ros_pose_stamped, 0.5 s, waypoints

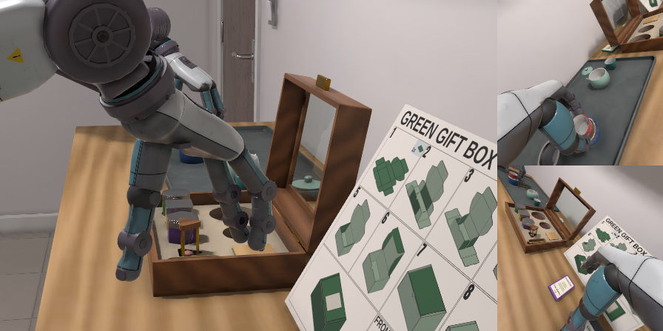R 648 -565 165, 0 0 -100, 85 53 0, 119, tips 21 -14 152, 30 130 154, 6 130 155. L 743 373 84, 1 -1 -100, -87 50 -2, 46, tips 21 -23 153, 30 -90 154, 5 -90 154. Base. Camera 582 -1235 423, 17 95 -26, 98 -17 1
right_pose: {position: {x: 0.6475, y: -0.5649, z: 0.1645}, orientation: {x: -0.485, y: -0.874, z: 0.002, w: 0.001}}
right_gripper: {position: 0.1190}
right_thumb: {thumb_x: 0.0213, thumb_y: -0.0135, thumb_z: 0.1519}
right_index: {index_x: 0.0299, index_y: 0.1296, index_z: 0.1536}
right_middle: {middle_x: 0.0058, middle_y: 0.1303, middle_z: 0.1545}
left_pose: {position: {x: 0.7427, y: 0.3729, z: 0.0838}, orientation: {x: -0.501, y: 0.866, z: -0.008, w: 0.002}}
left_gripper: {position: 0.0462}
left_thumb: {thumb_x: 0.0215, thumb_y: -0.0232, thumb_z: 0.1532}
left_index: {index_x: 0.0295, index_y: -0.0897, index_z: 0.1544}
left_middle: {middle_x: 0.0054, middle_y: -0.0899, middle_z: 0.1542}
base: {forward: 0.0000, left: 0.0000, turn_left: 0.000}

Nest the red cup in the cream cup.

right_pose: {position: {x: 0.6472, y: -0.5644, z: 0.1642}, orientation: {x: -0.491, y: -0.871, z: 0.001, w: 0.001}}
right_thumb: {thumb_x: 0.0213, thumb_y: -0.0134, thumb_z: 0.1520}
right_index: {index_x: 0.0300, index_y: 0.1295, index_z: 0.1536}
right_middle: {middle_x: 0.0057, middle_y: 0.1302, middle_z: 0.1545}
left_pose: {position: {x: 0.7427, y: 0.3729, z: 0.0818}, orientation: {x: -0.498, y: 0.867, z: -0.010, w: 0.002}}
left_gripper: {position: 0.0313}
left_thumb: {thumb_x: 0.0221, thumb_y: -0.0322, thumb_z: 0.1519}
left_index: {index_x: 0.0292, index_y: -0.0834, index_z: 0.1534}
left_middle: {middle_x: 0.0057, middle_y: -0.0872, middle_z: 0.1535}
base: {forward: -0.0005, left: 0.0005, turn_left: 0.000}
